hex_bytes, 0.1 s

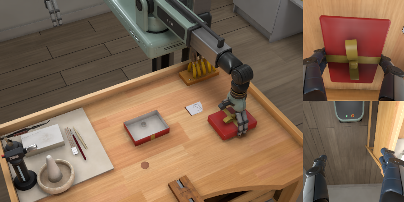R -427 908 1398, 0 100 0, 45 0 -89, 126, tips 0 -75 146, 12 74 147, -12 74 147. L 313 1159 1015, 0 100 0, -45 0 89, 116, tips 0 66 146, 12 -66 147, -12 -66 147. Camera 1191, -1 72 70, 100 1 0

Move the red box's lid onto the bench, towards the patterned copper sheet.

80080080080080080000080080080080080080080080080080080080080080080033C800800800800800800800800800
